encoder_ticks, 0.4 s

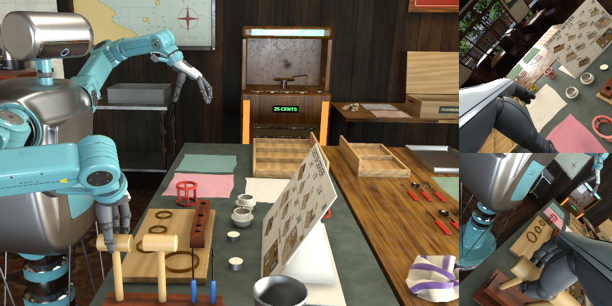R joints 64 94 -56 114 127 -78 -71, 329 -366 191, 0 0 -100, 3 100 0, 32, tips 15 21 125, 21 68 125, 4 68 126. L joints 12 112 19 120 104 -66 29, 411 349 353, 0 0 -100, -99 15 0, 96, tips 15 12 123, 21 -106 124, 4 -106 125. Torso joints 329. Base. Camera 567 -1133 601, -1 96 -28, 100 2 1
2779,3113,1412,3345,3495,1164,1240,32,15,21,125,21,68,125,4,68,126,2185,3320,2262,3416,3236,1296,2380,96,15,12,123,21,-106,124,4,-106,125,329,0,0,2048

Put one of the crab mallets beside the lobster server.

2783,3112,1418,3344,3498,1155,1246,13,17,49,116,20,52,120,4,58,122,2185,3320,2262,3416,3236,1295,2380,96,15,12,123,21,-106,124,4,-106,125,329,0,0,2048
